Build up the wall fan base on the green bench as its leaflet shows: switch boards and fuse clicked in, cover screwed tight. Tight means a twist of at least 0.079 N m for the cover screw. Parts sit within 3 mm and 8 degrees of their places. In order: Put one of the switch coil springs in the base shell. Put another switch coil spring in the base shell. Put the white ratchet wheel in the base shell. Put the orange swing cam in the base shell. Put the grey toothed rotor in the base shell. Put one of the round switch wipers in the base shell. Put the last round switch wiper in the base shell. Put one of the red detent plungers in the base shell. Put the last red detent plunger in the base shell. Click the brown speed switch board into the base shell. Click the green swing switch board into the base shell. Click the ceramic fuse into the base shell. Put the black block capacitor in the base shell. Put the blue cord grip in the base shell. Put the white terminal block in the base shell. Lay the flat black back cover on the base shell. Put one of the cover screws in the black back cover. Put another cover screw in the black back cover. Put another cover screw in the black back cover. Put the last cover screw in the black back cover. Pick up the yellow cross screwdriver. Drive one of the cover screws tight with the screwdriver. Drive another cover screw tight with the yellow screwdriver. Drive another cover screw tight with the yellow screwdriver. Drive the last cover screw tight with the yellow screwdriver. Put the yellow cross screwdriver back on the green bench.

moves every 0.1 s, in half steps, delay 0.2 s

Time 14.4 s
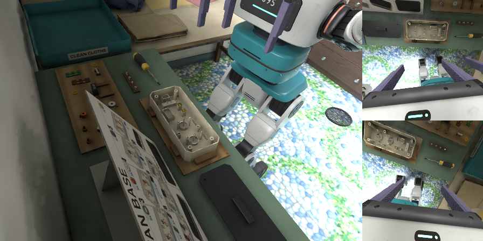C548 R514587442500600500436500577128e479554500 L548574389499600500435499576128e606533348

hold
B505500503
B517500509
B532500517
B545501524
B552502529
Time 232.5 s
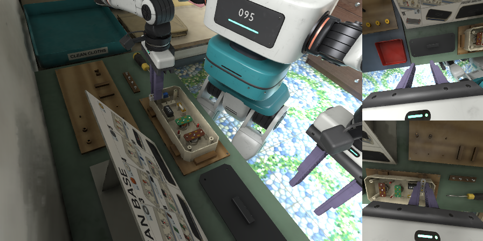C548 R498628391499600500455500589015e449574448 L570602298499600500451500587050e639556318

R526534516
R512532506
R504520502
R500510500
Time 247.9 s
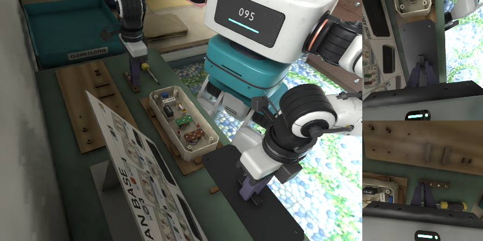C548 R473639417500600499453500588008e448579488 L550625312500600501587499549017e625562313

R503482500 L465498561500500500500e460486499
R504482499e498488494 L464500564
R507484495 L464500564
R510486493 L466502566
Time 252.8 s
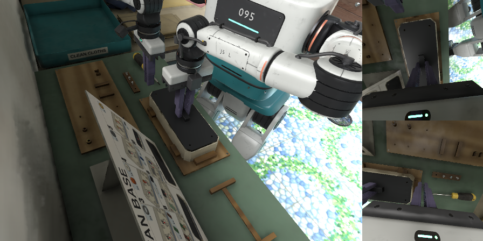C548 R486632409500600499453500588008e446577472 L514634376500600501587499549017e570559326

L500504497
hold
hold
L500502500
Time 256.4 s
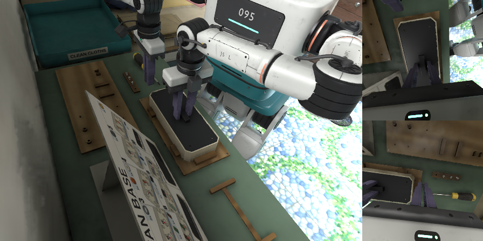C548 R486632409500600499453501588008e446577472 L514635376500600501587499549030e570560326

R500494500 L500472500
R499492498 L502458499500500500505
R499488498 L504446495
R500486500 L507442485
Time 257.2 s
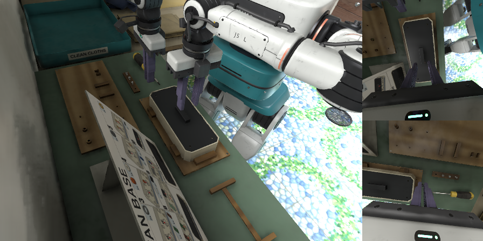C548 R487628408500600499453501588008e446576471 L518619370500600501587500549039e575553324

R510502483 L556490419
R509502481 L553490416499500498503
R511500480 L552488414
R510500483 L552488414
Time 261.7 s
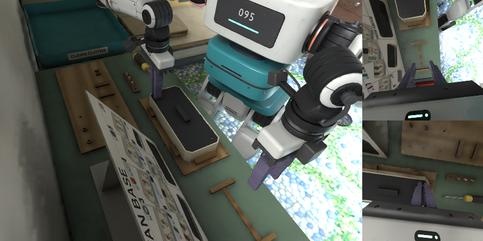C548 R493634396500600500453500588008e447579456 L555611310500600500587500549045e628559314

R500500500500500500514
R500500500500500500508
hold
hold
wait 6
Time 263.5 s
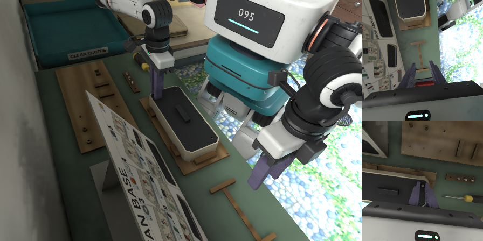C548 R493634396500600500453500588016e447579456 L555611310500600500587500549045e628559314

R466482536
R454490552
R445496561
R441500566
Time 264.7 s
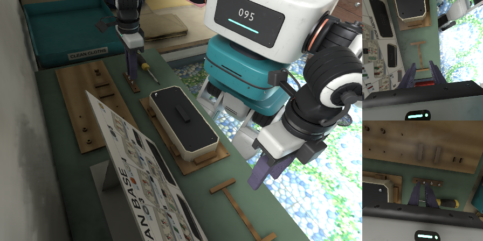C548 R470638422501600499453501588016e450578495 L555611310500600500587500549045e628559314

R500504500
hold
hold
hold
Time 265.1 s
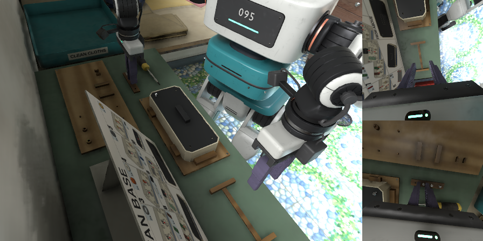C548 R470642422500600500453500588016e450578496 L555611310500600500587500549045e628559314

R500502503
R498504504
R496506505
R497506502
R497508502
R498508501
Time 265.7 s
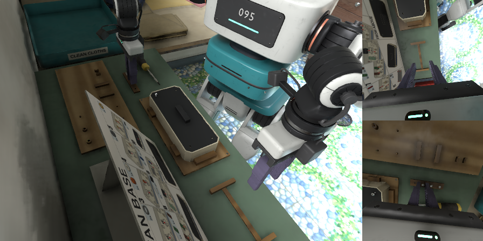C548 R469643423500600500452500588016e451578497 L555611310500600500587500549045e628559314

R498508501
R501506502
R501506502
R501506502
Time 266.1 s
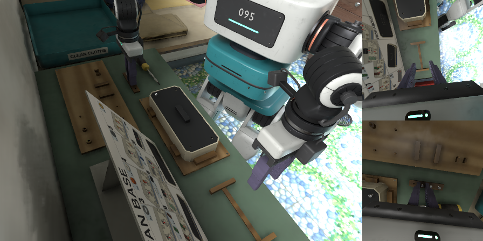C548 R469645423500600499453501588016e451579497 L555611310500600500587500549045e628559314

R500504500
hold
hold
R502500499500500500503
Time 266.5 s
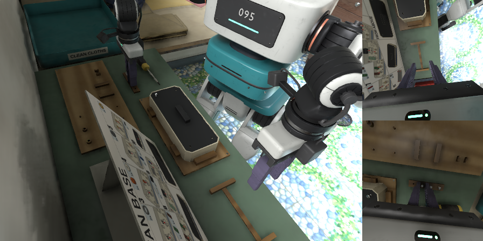C548 R469646423500600500453500588016e451579497 L555611310500600500587500549045e628559314

R502500499500500500484
hold
hold
hold
hold
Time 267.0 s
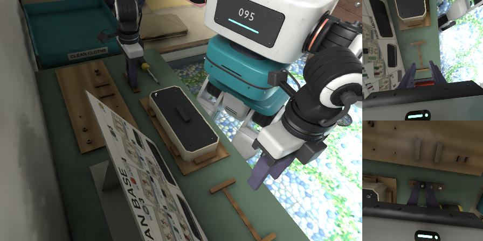C548 R469646423500600500453500588019e451579497 L555611310500600500587500549045e628559314

hold
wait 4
R499494498
R499486498
R500474500
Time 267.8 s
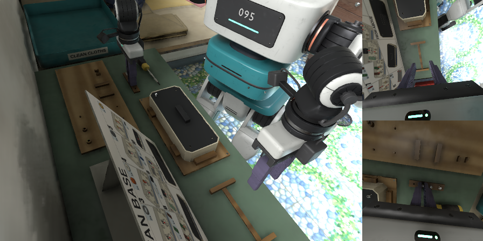C548 R469646423500600500453500588008e451579497 L555611310500600500587500549045e628559314

R500464500
R500454500
R501448502
R508440494
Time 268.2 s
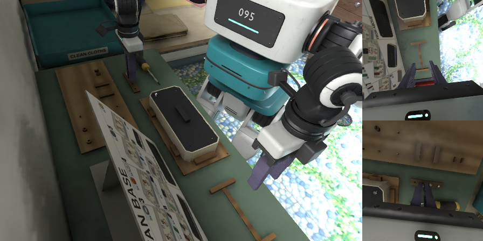C548 R469639423500600499453501588008e451578497 L555611310500600500587500549045e628559314

R517438483
R535458463
R553484446e480496416
R563498434e483496399
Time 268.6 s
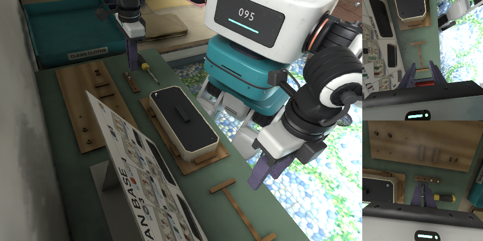C548 R472626421500600499453501588008e449575493 L555611310500600500587500549045e628559314

R569500427 L500502500
R570500426
R572498425
R575498425e516476394
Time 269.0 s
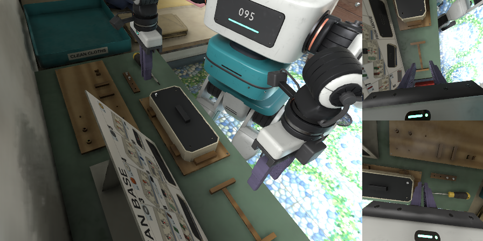C548 R486625406500600500453500588008e446574471 L555611310500600500587499549045e628559314

R576500424e525468400
R575500425
R572500425
R570500426
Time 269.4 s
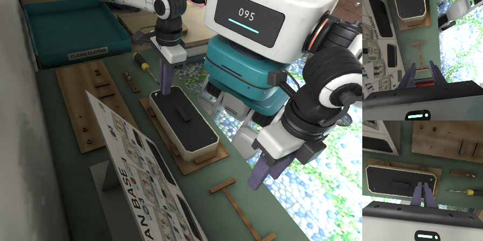C548 R503625389500600500453499588008e450570446 L555611310500600500587499549045e627559314

R567500428
R565498432
R564500438
R559502441
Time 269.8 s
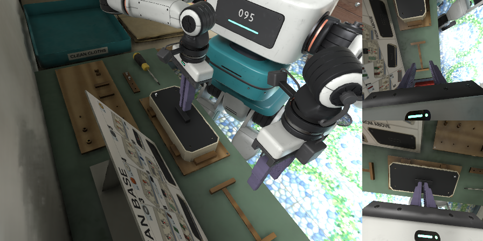C548 R518625373500600500453499588008e460569425 L555611310500600500587500549045e627559314

R554502445
R549504448
R542506456
R530516469
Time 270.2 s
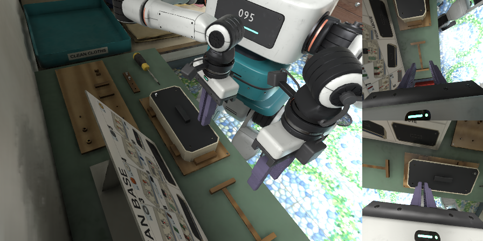C548 R531625361500600500453500588008e473568411 L555611310500600500587499549045e627559314

R516526484
R507524495
R502516499
hold
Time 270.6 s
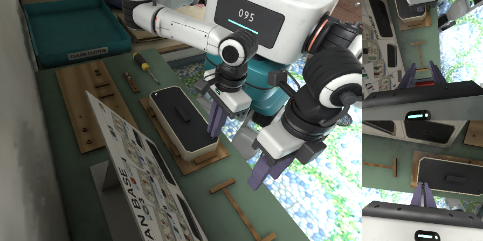C548 R537630355500600500453500588008e480570406 L555611310500600500587499549045e627559314

hold
R500500500
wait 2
R501500502
hold
R503502500
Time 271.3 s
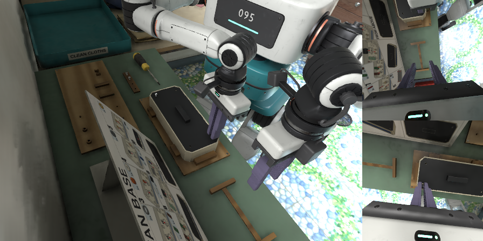C548 R537631355500600500453500588008e480570406 L555611310500600500587500549045e627559314

hold
R500502500
R498502501
R498504501
R500504500
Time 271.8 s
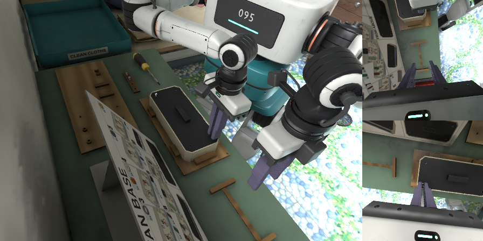C548 R537631355500600500453500588008e480571406 L555611310500600500587500549045e627559314

R500504500
R500504500
R500504500
hold
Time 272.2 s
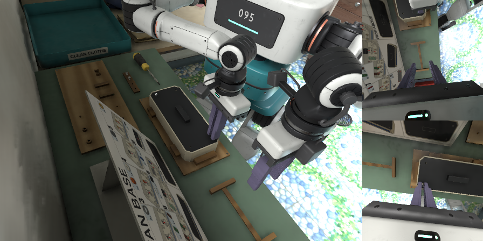C548 R537632355500600500453500588008e480571406 L555611310500600500587500549045e627559314

R500502497
R500504497
R500504500
R500504503
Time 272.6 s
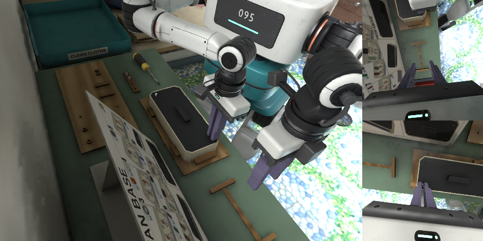C548 R537633355500600500453500588008e480571406 L555611310500600500587500549045e627559314

R498504501
R500504500
hold
R501502502
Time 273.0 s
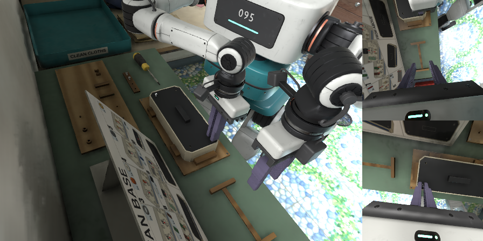C548 R537634355500600499453500588008e480572406 L555611310500600500587500549045e627559314

R501504502
R500504500
hold
R500500500
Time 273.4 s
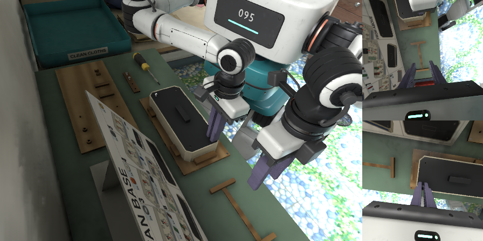C548 R537634355500600499453501588008e480572406 L555611310500600500587500549045e627559314

hold
hold
hold
hold
hold
R500498500500500500514
R500498500500500500508
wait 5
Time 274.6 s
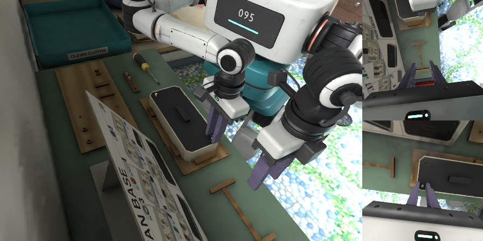C548 R537634355500600499453501588016e480572406 L555611310500600500587500549045e627559314

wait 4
R500494500
R500488500
R498478501
R496472505
R483474517
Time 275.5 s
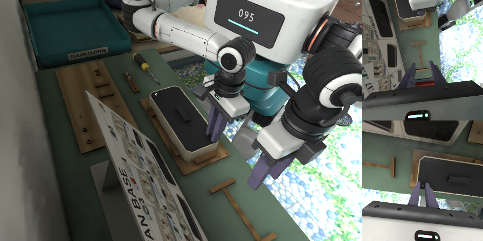C548 R537633355500600499453501588016e480571406 L555611310500600500587500549045e627559314

R470482531
R461492542
R454498549
R449500556
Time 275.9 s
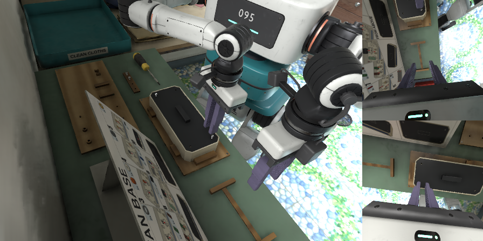C548 R533628359500600499453501588016e476569409 L555611310500600500587500549045e627559314

R447500560
R443498562
R437498564
R432502567
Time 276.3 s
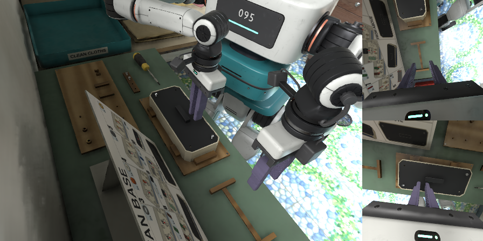C548 R521627373500600499453501588016e461570424 L555611310500600500587500549045e628559314

R430504571
R430502571
R431502573
R431502575
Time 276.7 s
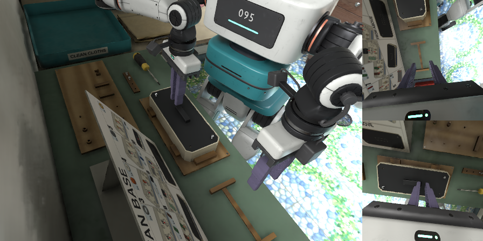C548 R508627386500600499453501588016e453571438 L555611310500600500587500549045e628559314

R430500574
R431498573
R433498572
R435500568
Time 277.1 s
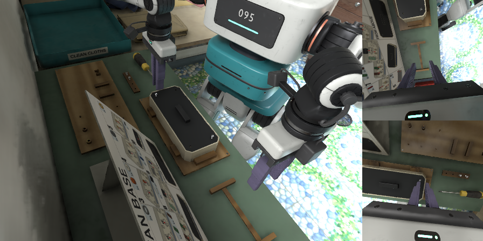C548 R492628402501600499453502588016e446573462 L555611310500600500587500549045e628559314

R437500564
R439500563
R442502560
R451514552
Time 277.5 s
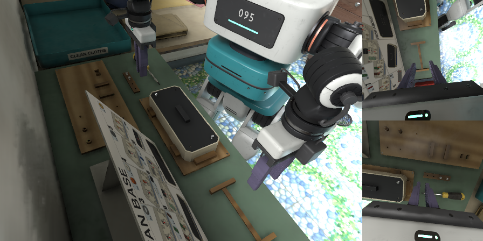C548 R478627417501600499453501588016e447573486 L555611310500600500587500549045e628559314

R463526541
R477540523
R491548509501500502500
R497544500
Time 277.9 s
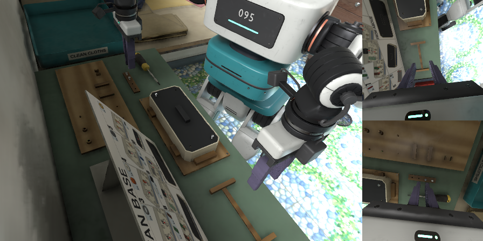C548 R467630429501600499453501588016e453574503 L555611310500600500587500549045e628559314

R500534500
R500522500
R500514500
hold
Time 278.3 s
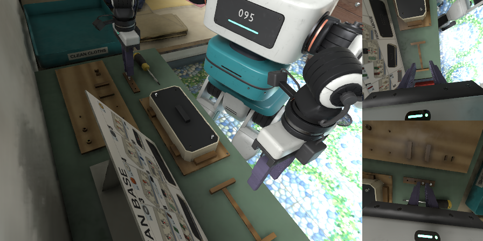C548 R466640430500600500453500588016e454576504 L555611310500600500587500549045e627559314

hold
hold
R500502500
R499504498
R500506500
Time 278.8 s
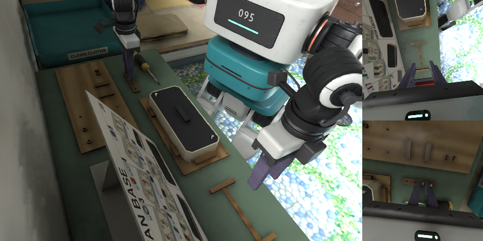C548 R466642430500600500453500588016e454576504 L555611310500600500587500549045e627559314

R500506500
R500508500
R500508500
R500508500
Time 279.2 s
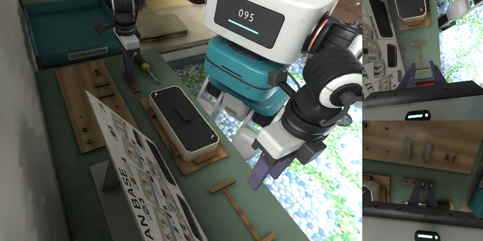C548 R466643430500600500453500588016e454576504 L555611310500600500587500549045e627559314

R500508500
R500506500
R500506500
hold
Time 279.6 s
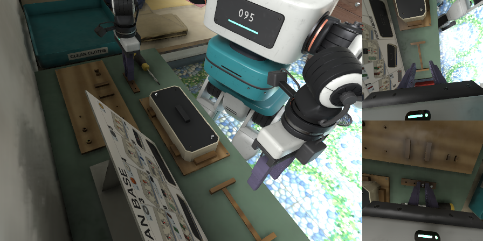C548 R466645430500600500453500588016e454577504 L555611310500600500587500549045e627559314

R500502500
hold
hold
R500500500500500500503
hold
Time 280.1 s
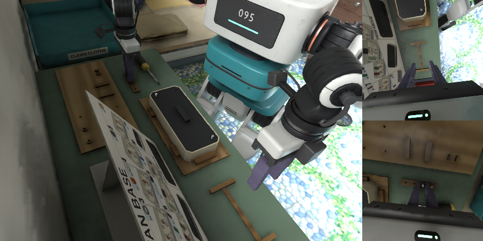C548 R466645430500600500453500588016e454577504 L555611310500600500587500549045e627559314

R501500502500500500484
hold
hold
hold
hold
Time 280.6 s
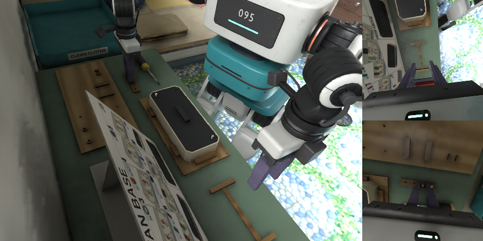C548 R466645430500600500453500588019e454577505 L555611310500600500587500549045e627559314

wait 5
R500496500
R500488500
R500478500e499488498
R500468500
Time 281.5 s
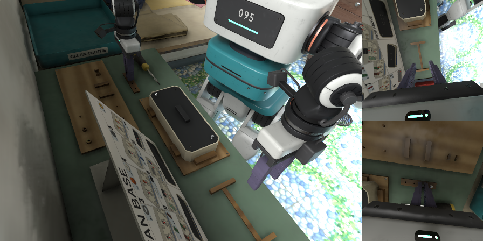C548 R466645430500600500453500588008e454577505 L555611310500600500587500549045e627559314

R500458500
R500448500
R502440496
R506438488
